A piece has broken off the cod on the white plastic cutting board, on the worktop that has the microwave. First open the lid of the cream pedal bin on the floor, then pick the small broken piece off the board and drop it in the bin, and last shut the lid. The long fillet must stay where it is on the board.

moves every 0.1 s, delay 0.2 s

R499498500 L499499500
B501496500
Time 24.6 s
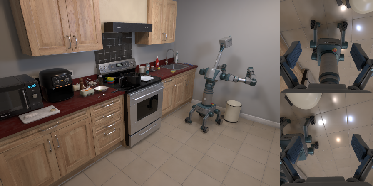C521 R949705904500600500557500418096e923683836 L883709987500600500557500418096e835688999

B504487500
B509475500
B513463501
B516452501
L502498495 B517446501
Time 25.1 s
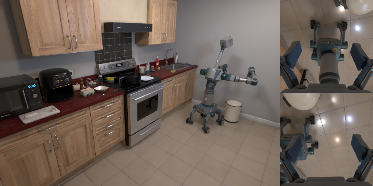C521 R955704901501600499557499418096e927683833 L889709983500600499557499418096e840688999

B519442501
B520442500
B519444500
B517449501
B515456501
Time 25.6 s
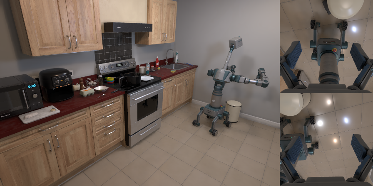C521 R982705880500600500558500418096e952683814 L915709963500600500558500418096e865687999

B512465500
B508477500
B504489500
hold
hold
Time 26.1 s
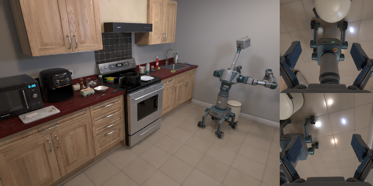C521 R999705868500600500558500418096e971683802 L932709951499600500558501418096e882688999

hold
hold
hold
hold
hold
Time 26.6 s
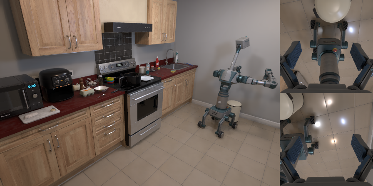C521 R998704870500600500558500418096e972683802 L931709952500600500558500418096e882688999

hold
hold
L490515506496498495495e477502516
L482532511492496490490e453505530
L477539513490496488500e444517529
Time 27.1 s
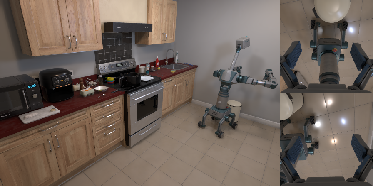C521 R998705869500600500558500418096e972683801 L931710951501600499558499419096e883688999

L478538511489496489495e443528521
L478539510489496489500
L479540511490496488495
L480541511490496489500
L482541512490496489495
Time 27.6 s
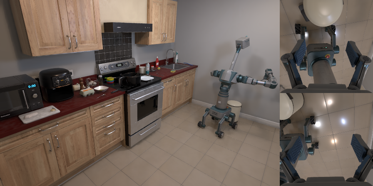C521 R998704869500600500558500418096e971683801 L920732958522596482561472426079e854698999

L482539512490496488500
L482538512490496488495
L482539512490495489500
L483541511490495489495
L483543510490496488500e465496492
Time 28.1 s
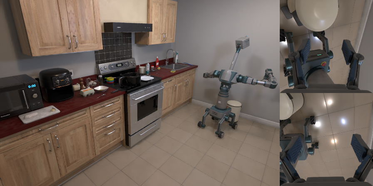C521 R998704869500600500558500418096e971683801 L910756965545583466557444440065e814707999

L484544508490496488495
L485542507491496489500
L485541506491496489495
L488538506492496490500e492516490
L492534506493496492500e490527483
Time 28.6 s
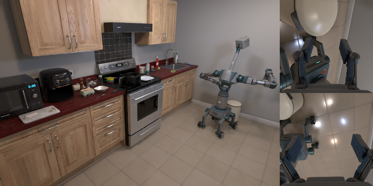C521 R998704869500600500558500418096e971683801 L902780969563564456547423456050e800707999

L493529504494497493500
L495517503496497495500
hold
L499499500501500499500
hold
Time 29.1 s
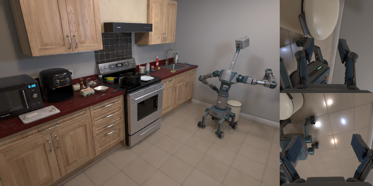C521 R998704869500600500558500418096e971683801 L899792971571553454541415466050e795718999

hold
hold
hold
L500497499
hold
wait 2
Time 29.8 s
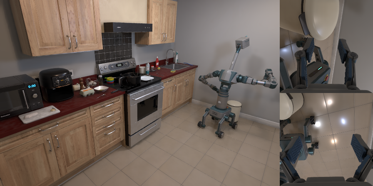C521 R998704869500600500558500418096e971683801 L899792971571553454541415465050e794718999

L497517501496499496495
L495535503492497491490
L492544502490495489500
L492545501490495488495
L495546499490495488500
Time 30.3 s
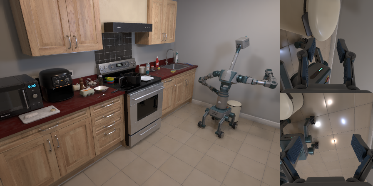C521 R998705869500600500558500418096e971683801 L898799972575546452536411471040e792728998

L499544497491495489500e531546451
L501528496494497493500e525530468
L501510496e512511488
hold
hold
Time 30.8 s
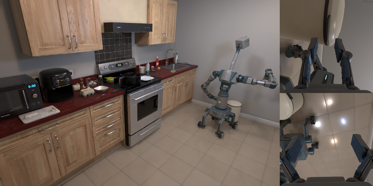C521 R998705869500600500558500418096e972684801 L897822971585522452519402490035e801752972

hold
hold
L511501493500498500489
L522504487501497500483
L525503486
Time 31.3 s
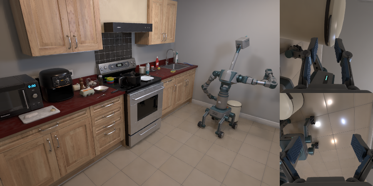C521 R998705869500600500558500418096e972683801 L897822971585522453520403489035e802752971

L521502489
L516500492
L512500494
L509499495
L506499496
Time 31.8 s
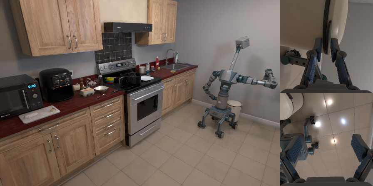C521 R998705869500600500558500418096e972683801 L908824965586523455520403489018e807756968

L503499498
hold
hold
hold
Le502502496
Le503504489
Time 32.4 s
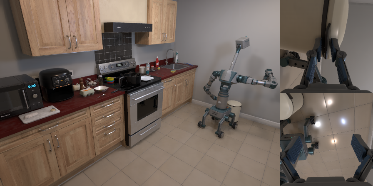C521 R998705869500600500558500418096e972683801 L911824963586523455520403489018e810756967

Le503506484
L500498500e504506484
L500495499500500501500e500504489
L500491499e495500494
L500487499501500502500e490497501
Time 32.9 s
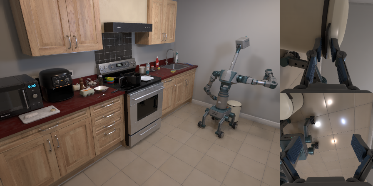C521 R998705869500600500558500418096e972683801 L911824963586523455520403489018e810758962

L500484500502500504500
L502480500503500505500
L503477500503500505500
L504475498503500506500
L505474497503500506500
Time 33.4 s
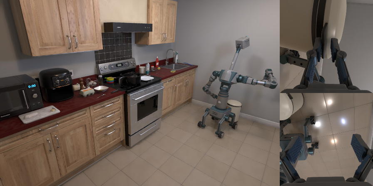C521 R998705869500600500558500418096e972684801 L912817963585530456526405486018e803756963

L506471497504500507500
L507469496504500508500
L509467494504501508500
L511468492503501508500
L513470492503500508500
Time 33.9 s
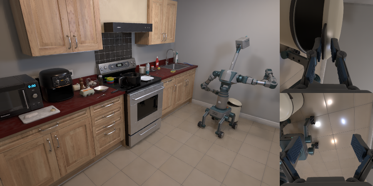C521 R998705869500600500558500418096e972684801 L915803961580544459539410479018e798747979

L513472493504500509500
L514473494504500509500
L516473494504500509500
L517474493505500509500
L519475492505500508500
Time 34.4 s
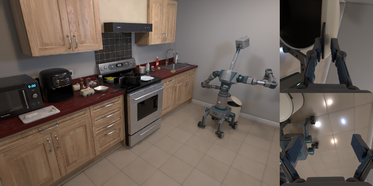C521 R998705869500600500558500418096e972684801 L922788957571559462552419472018e804744987

L518477491504500508500
L517479491503500508500
L516481492503500507500
L514484492503500506500
L513487492503500505500
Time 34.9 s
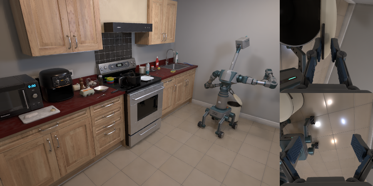C521 R998705869500600500558500418096e972683801 L931775953561573468564431466018e821749986

L511490493503500504500
L506494496
L502497498500500501500
hold
hold
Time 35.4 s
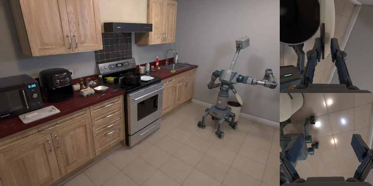C521 R998705869500600500558500418096e972683801 L938770949555579472570439463018e834750985

L504495497501500502500
L510491493502500504500
L516488491503501505500
L519486490503501507500
L522487489503500507500
